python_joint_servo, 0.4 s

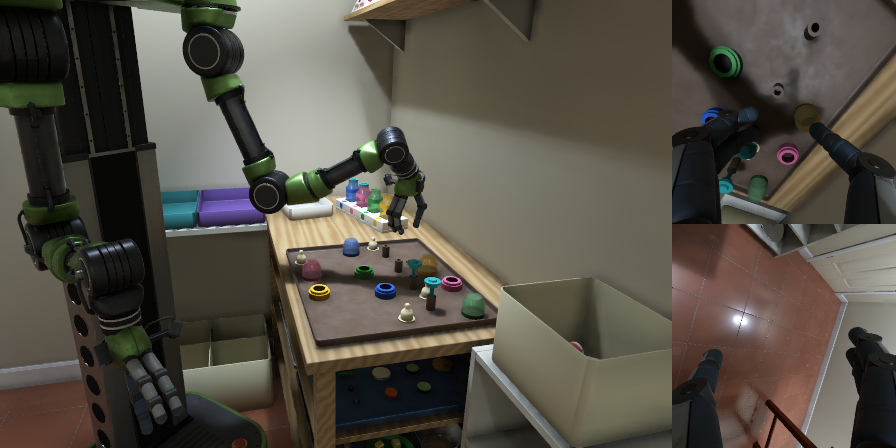R joints 14 -12 117 0 -103 0, 471 -320 855, 66 -17 -73, 71 -18 68, 126, tips 0 -75 146, 12 74 147, -12 74 147. L joints 22 15 104 -29 -90 -139, 523 459 944, 0 0 -100, 32 95 0, 53, tips 0 36 145, 12 -35 146, -12 -35 146. Torso joints 644. Base. Camera 994 -642 1350, -51 80 -32, 84 54 0
right.servo_j([0.248, -0.202, 2.048, -0.002, -1.795, 0.005])
right.gripper.move(0.126)
right.move_thumb(0.000, -0.075, 0.146)
right.move_index(0.012, 0.074, 0.147)
right.move_middle(-0.012, 0.074, 0.147)
left.servo_j([0.387, 0.264, 1.816, -0.508, -1.574, -2.423])
left.gripper.move(0.053)
left.move_thumb(0.000, 0.036, 0.145)
left.move_index(0.012, -0.035, 0.146)
left.move_middle(-0.012, -0.035, 0.146)
torso.move(0.644)
base.move(0.000, 0.000, 0.000)

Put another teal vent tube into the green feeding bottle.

right.servo_j([0.248, -0.203, 2.049, -0.002, -1.794, 0.004])
left.servo_j([0.211, 0.314, 1.693, -0.519, -1.528, -2.359])
